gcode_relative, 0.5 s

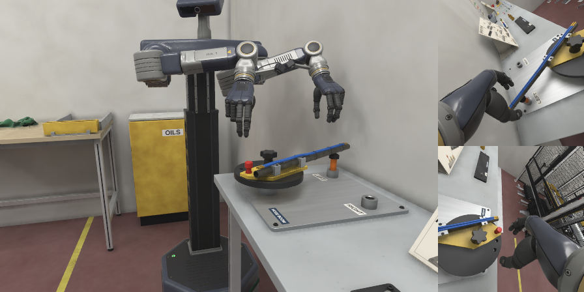R 549 18 188, -1 0 -100, 89 -46 0, 66, tips 15 8 124, 24 90 126, 7 87 125, -10 40 66, -21 39 59. L 482 313 201, 0 0 -100, -100 -5 0, 60, tips 15 -10 124, 23 -84 126, 6 -84 125, -10 -40 66, -21 -39 60. Base. Camera 1326 -241 345, -94 22 -24, 23 97 -1

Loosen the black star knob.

T1 G91 G1 X18.9 Y46.1 Z-9.8 A0.0 B0.0 C-2.7 S62.4
T1 M100 (thumb) 0.1 -7.7 -0.2
T1 M100 (index) 0.0 -0.7 -0.1
T1 M100 (middle) 0.0 3.4 0.3
T1 M100 (ring) 0.0 0.0 1.0
T1 M100 (little) 0.3 -0.2 1.4
T2 G91 G1 X0.0 Y0.0 Z0.0 A0.0 B0.0 C0.0 S60.2
